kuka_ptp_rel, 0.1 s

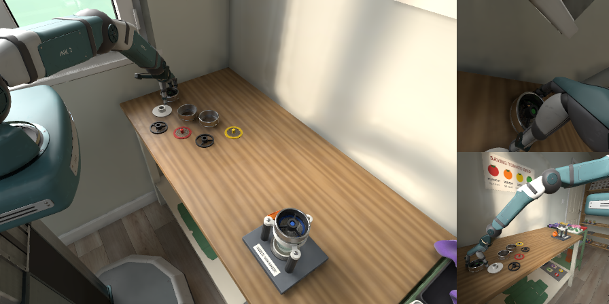R joints -55 92 44 7 0, 468 602 22, 0 0 -100, 58 82 0, 96, tips 15 -11 123, 21 104 125, 4 105 125. Torso joints 823. Camera 259 -436 718, 30 62 -72, 90 -43 0

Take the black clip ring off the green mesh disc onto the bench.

PTP_REL {A1 -0.01, A2 -0.35, A3 0.41, A4 -0.06, A5 0.00}
